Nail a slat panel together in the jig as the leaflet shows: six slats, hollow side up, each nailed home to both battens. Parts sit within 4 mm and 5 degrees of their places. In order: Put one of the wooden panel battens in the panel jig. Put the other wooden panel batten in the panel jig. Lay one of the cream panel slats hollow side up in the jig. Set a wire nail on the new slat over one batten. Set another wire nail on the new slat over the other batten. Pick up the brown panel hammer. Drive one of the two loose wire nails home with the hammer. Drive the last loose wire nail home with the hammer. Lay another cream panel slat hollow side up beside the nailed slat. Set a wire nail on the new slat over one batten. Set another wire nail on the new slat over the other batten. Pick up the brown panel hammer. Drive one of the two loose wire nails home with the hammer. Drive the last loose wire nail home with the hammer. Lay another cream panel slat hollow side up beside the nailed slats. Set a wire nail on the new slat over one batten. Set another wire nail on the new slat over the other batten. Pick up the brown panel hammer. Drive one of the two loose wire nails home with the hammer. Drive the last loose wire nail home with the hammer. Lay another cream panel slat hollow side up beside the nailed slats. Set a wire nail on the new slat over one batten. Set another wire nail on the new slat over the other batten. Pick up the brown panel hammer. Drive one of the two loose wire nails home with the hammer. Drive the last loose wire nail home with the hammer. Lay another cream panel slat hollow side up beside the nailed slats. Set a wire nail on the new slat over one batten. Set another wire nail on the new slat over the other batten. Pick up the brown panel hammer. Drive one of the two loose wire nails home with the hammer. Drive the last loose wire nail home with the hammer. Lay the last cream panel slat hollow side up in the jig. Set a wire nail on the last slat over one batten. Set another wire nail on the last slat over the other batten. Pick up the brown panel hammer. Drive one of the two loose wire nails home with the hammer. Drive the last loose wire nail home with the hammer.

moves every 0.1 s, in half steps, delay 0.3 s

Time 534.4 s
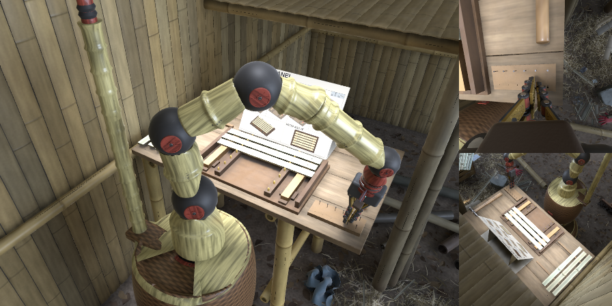C538 R596723453492598520582517446002e514597435

R499502499
R501500499
R497498500
R493498502
R493500502
R493502502
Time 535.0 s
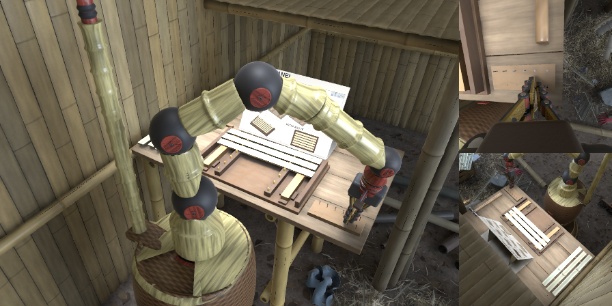C538 R596723453492598520582517446002e514597435

hold
hold
hold
hold
hold
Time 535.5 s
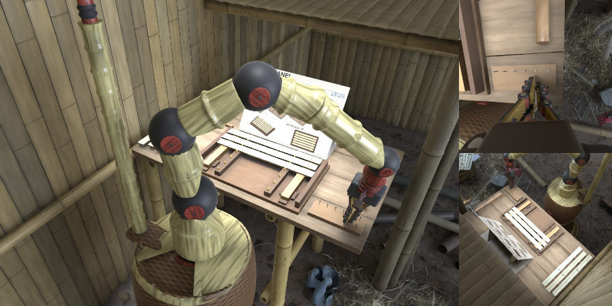C538 R595723453493598520583517446002e514597435

R497502503
R500502506
R502500507
R502500507
R497500503
R494498498
R493498493
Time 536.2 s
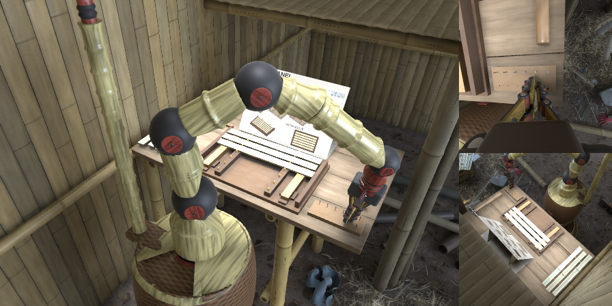C538 R596723454492598519582517446002e514597436

R491498492
R493500493
R496502496
hold
hold
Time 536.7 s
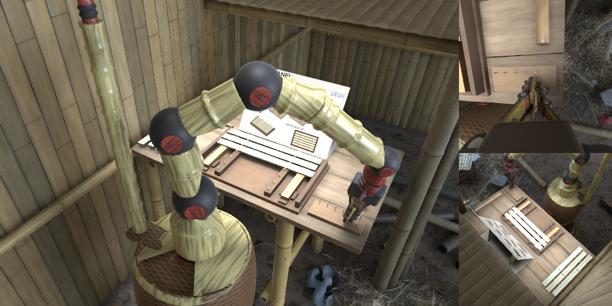C538 R596723454493598520583517446002e514597435

R496502499
hold
hold
R492502501
R490500502
R488500505
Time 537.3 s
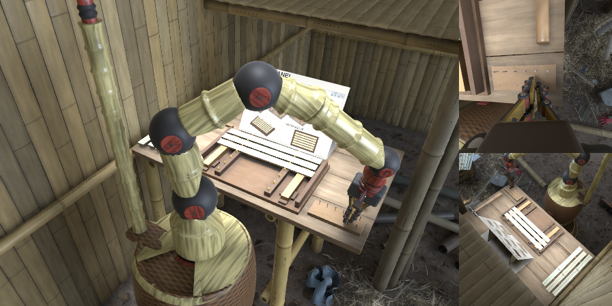C538 R596723453493598520582517446002e514597435

R488500505
R493500502
R499498499
R501498496
R504498496
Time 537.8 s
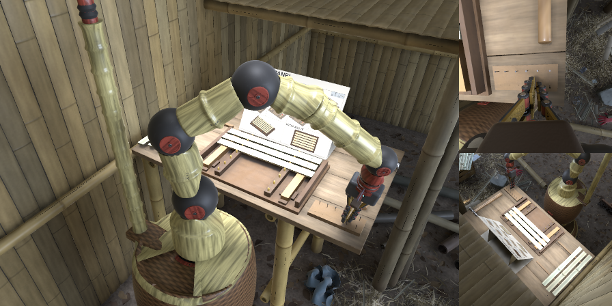C538 R595723454493598519583516446002e513596435

R501500496
R500502497
hold
hold
hold
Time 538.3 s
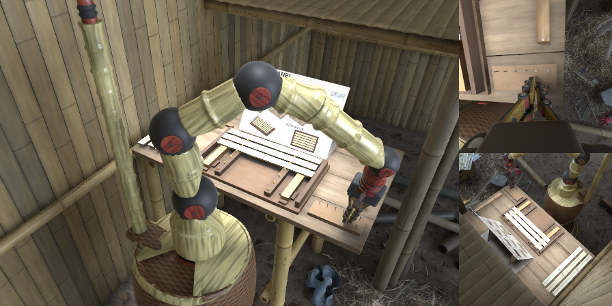C538 R595723453492598520582517446002e514597435

hold
hold
R494502498
R493502493
R491500492
R491500492
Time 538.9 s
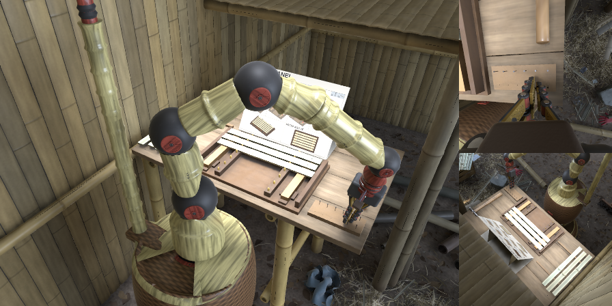C538 R595723453492598520582517446002e514597435

R494498498
R497498503
R502498507
R503498508
hold
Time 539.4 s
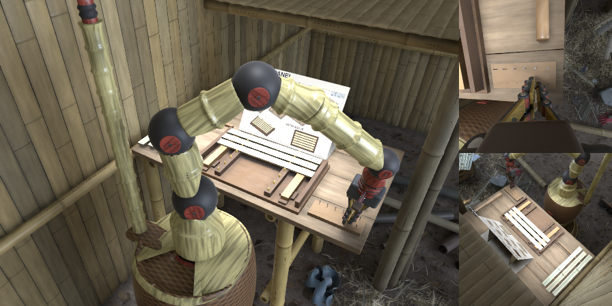C538 R595723452493598520582517446002e513597435

R499500504
R497502503
hold
R497502500
hold
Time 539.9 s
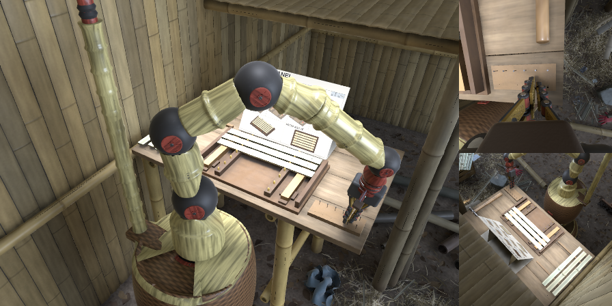C538 R595723453492598519582517446002e514597435

hold
R499500499
R503500497
R504500496
R504498496
R500498500
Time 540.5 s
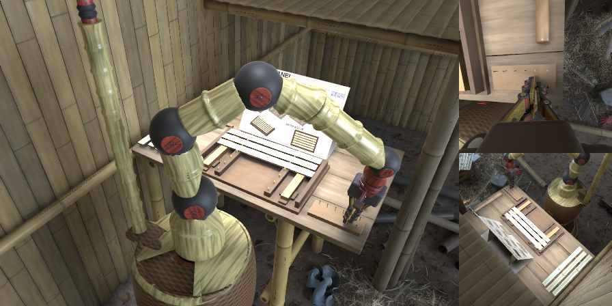C538 R596723453492598520582517446002e514597435

R496496502
R492494503
R490494505
R492496503
R496500502
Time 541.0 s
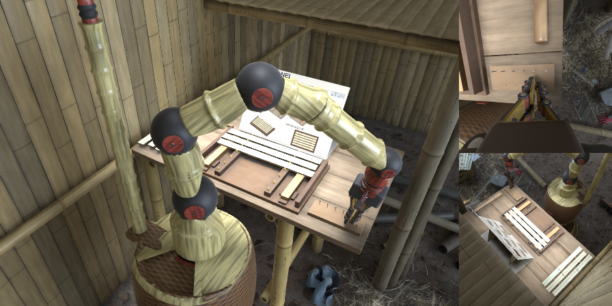C538 R596724452492598520582517446002e515597435

hold
hold
hold
hold
hold
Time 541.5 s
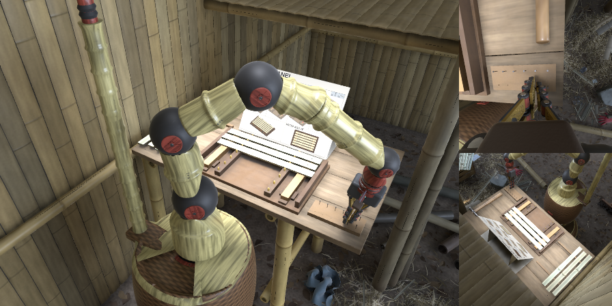C538 R595724453493598519582517446002e514597435

R497500500
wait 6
R497498500500500500514
R497498500500500500505e496508502
hold
hold
hold
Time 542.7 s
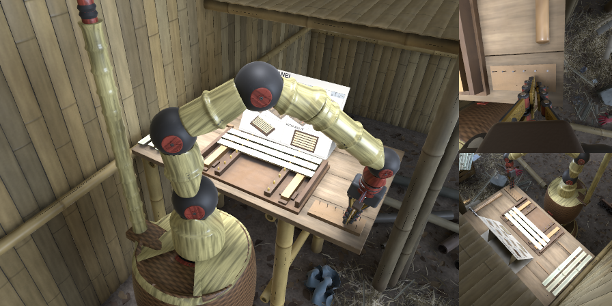C538 R596724453492598519582517446002e514597435

R497496500
hold
hold
hold
hold
R499490499
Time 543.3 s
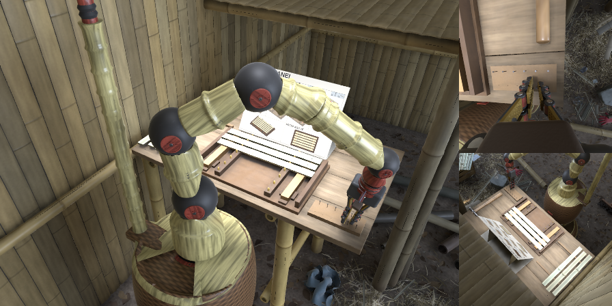C538 R595724453492598519582517446011e514598435

R499482499
R497478500
R496480499
R497488500
hold
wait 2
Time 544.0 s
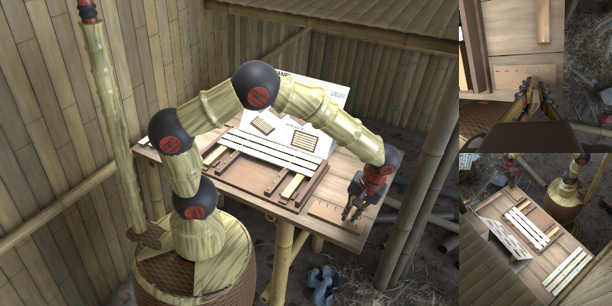C538 R595721453493598519582517446011e513596435

R497478500
R500462503
R510462516502500507500
R517480526505500512500
R508514509505500512500
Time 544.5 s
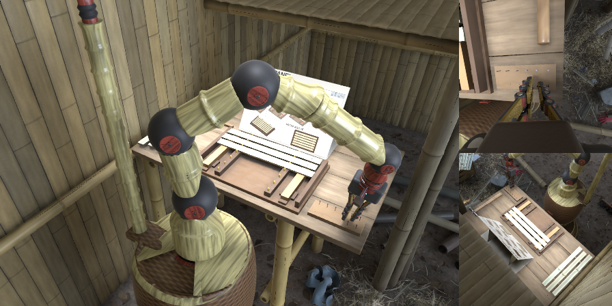C538 R595720453492598519582517446011e512596435

R490538484
R481538476
R486524485
R493518493
R497518497
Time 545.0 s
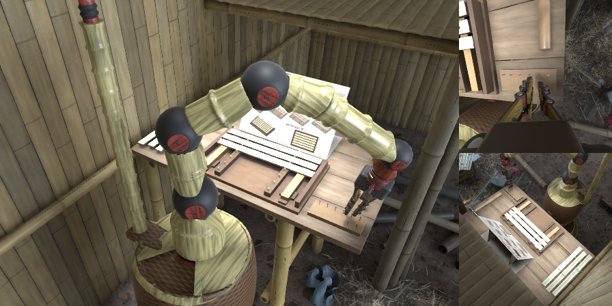C538 R597719455485596522581525446011e518597435

R499510499
hold
R497496500
hold
hold
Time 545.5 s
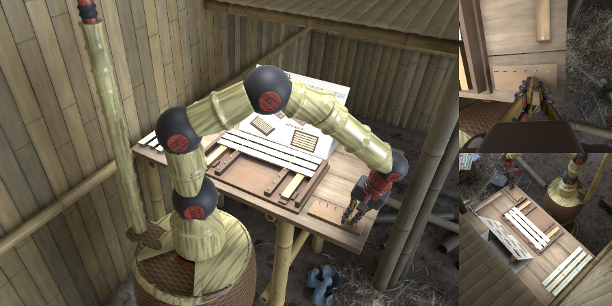C538 R596725453485596522581524447011e519599435

hold
R499496499
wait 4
R499496499500500500489
hold
hold
hold
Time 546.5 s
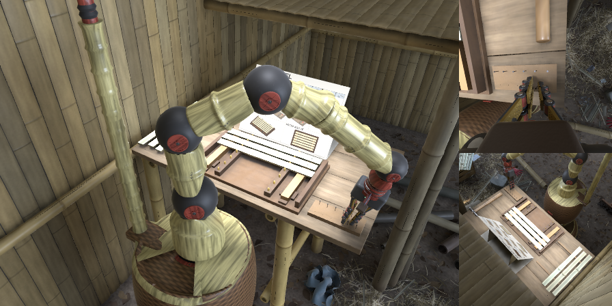C538 R596725453486596522581524446011e519599435

hold
hold
hold
hold
hold
